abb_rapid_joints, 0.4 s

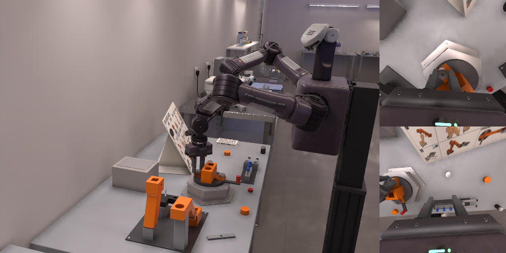R joints 125 23 -118 100 -72 29 -23, 486 -98 1043, 0 0 -100, 10 -99 0, 46. L joints 108 26 -124 95 -62 14 -64, 503 134 901, 1 -1 -100, -67 -75 0, 25. Torso joints 730. Base. Camera 44 1473 1525, 34 -90 -29, -93 -36 4
T_ROB_R: MoveAbsJ [125.3,23.5,-118.3,99.5,-71.8,29.2,-23.0], vmax, fine, tool0;
T_ROB_R: g_MoveTo 46.2;
T_ROB_L: MoveAbsJ [108.4,26.3,-124.4,95.4,-62.1,13.6,-64.1], vmax, fine, tool0;
T_ROB_L: g_MoveTo 25.4;
Set_torso [729.6];
Set_base [0.0,0.0,0.0];

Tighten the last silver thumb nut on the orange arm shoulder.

T_ROB_R: g_MoveTo 46.3;
T_ROB_L: MoveAbsJ [108.5,26.4,-124.5,95.5,-62.1,13.7,-64.7], vmax, fine, tool0;
T_ROB_L: g_MoveTo 40.4;
Set_base [0.0,-0.1,0.0];
